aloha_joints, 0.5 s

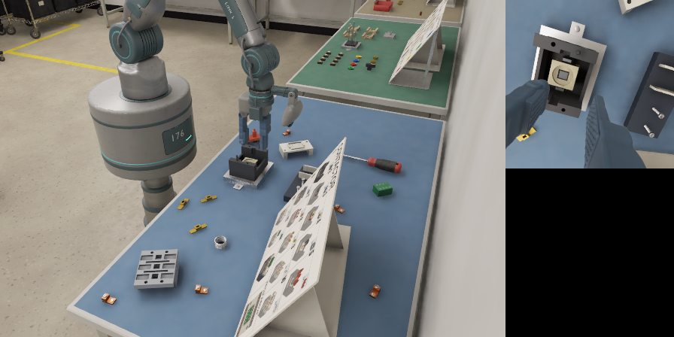R joints 3 31 118 0 31 79, 504 -22 124, 1 0 -100, 99 13 1, 45. Torso joints 269. Base. Camera 1028 -867 732, -45 69 -57, 84 54 -2
[0.053, 0.539, 2.057, 0.005, 0.536, 1.378, 0.50, 0.269, 0.000, 0.000, 0.000]

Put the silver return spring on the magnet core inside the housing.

[0.055, 0.540, 2.057, 0.006, 0.537, 1.376, 0.50, 0.269, 0.013, -0.097, 0.000]
